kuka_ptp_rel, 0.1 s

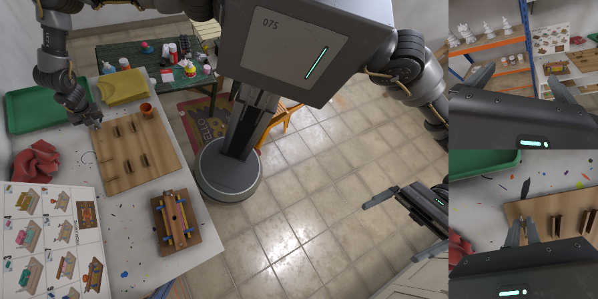R joints 63 78 -115 85 -39 -1 50, 314 -632 42, 0 0 -100, -73 68 0, 15. L joints -8 65 28 134 -48 8 -123, 463 328 452, 65 -71 -28, -75 -53 -39, 110. Torso joints 904. Camera 625 -62 862, -45 -1 -89, -30 94 14

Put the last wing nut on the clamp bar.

R: PTP_REL {A1 1.48, A2 -0.85, A3 0.51, A4 2.62, A5 -2.13, A6 -2.14, A7 -3.16}
R: GRIP(6.4)
L: PTP_REL {A1 0.05, A2 0.02, A3 -0.09, A4 -0.04, A5 0.02, A6 -0.01, A7 -0.02}
